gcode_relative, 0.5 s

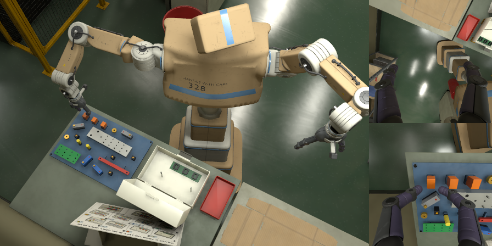R 76 -630 72, 0 0 -100, 43 90 0, 31, tips 0 -24 146, 0 23 147. L 377 372 517, 0 0 -100, 0 -100 0, 126, tips 0 75 146, 0 -74 147. Base. Camera 882 -37 1718, -43 -5 -90, -8 100 -1

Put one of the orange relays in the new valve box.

T1 G91 G1 X0.6 Y0.9 Z-32.4 A0.1 B0.1 C1.2 S8.9
T1 M100 (thumb) 0.0 14.0 -4.3
T1 M100 (index) 0.0 -19.9 -6.0
